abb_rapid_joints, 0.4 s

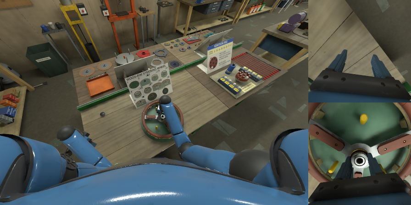R joints -19 11 94 0 -106 35, 476 -78 75, -1 0 -100, 27 96 0, 45. L joints 50 -8 122 0 -113 -73, 268 439 104, 0 0 -100, 39 92 1, 71. Torso joints 789. Base. Camera 99 -2 848, 55 -1 -83, -2 -100 0
T_ROB_R: MoveAbsJ [-18.9,11.1,94.3,0.5,-105.9,34.7], vmax, fine, tool0;
T_ROB_R: g_MoveTo 45.1;
T_ROB_L: MoveAbsJ [49.8,-8.0,121.6,-0.1,-113.3,-73.0], vmax, fine, tool0;
T_ROB_L: g_MoveTo 70.5;
Set_torso [789.2];
Set_base [0.0,0.0,0.0];

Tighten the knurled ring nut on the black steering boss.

T_ROB_R: MoveAbsJ [-19.0,11.5,93.7,0.0,-105.7,86.3], vmax, fine, tool0;
T_ROB_R: g_MoveTo 35.5;
T_ROB_L: MoveAbsJ [49.7,-8.0,121.5,-0.1,-113.3,-72.9], vmax, fine, tool0;
Set_base [0.1,-0.1,0.0];
